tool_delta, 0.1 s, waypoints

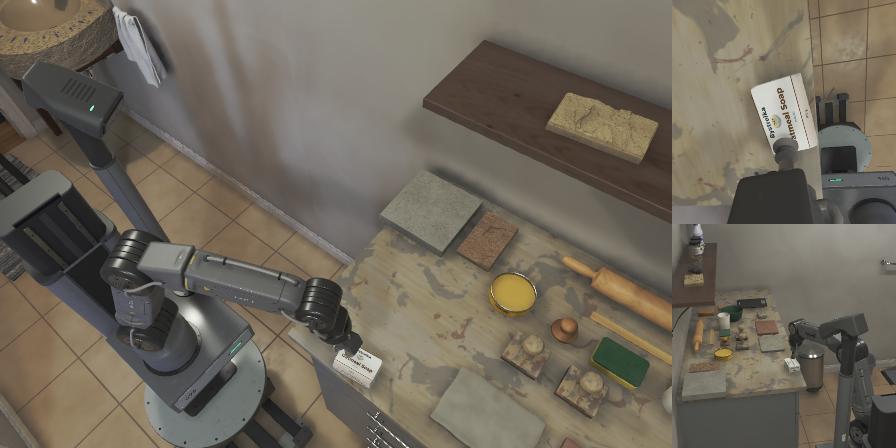R -26 944 341, 24 97 -9, -56 7 -82, 0. Base. Camera 1013, -5 82 58, 100 6 0

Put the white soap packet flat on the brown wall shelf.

R499502515493490499500
